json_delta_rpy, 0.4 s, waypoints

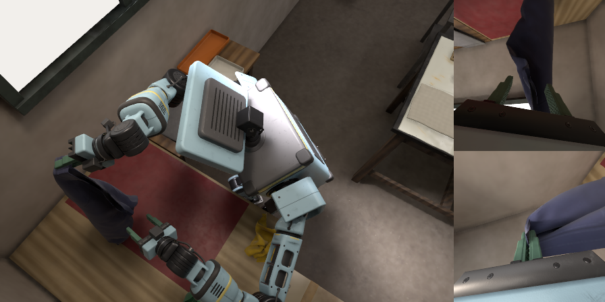R 661 -28 619, 92 -17 -34, -33 6 -94, 3. L 564 111 341, 45 -83 -33, 87 34 35, 66. Base. Camera 390 433 1364, -17 -40 -90, -92 39 0

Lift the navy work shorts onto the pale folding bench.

{"right": {"position": {"x": -0.2, "y": 0.2, "z": 0.4}, "rotation": {"roll": 0.1, "pitch": -0.2, "yaw": 0.0}, "grip": 0.00}, "left": {"position": {"x": 30.8, "y": -77.4, "z": -21.8}, "rotation": {"roll": -9.3, "pitch": 16.2, "yaw": -2.2}}, "base": {"forward": -0.1, "left": -0.1, "turn_left": 0.0}}
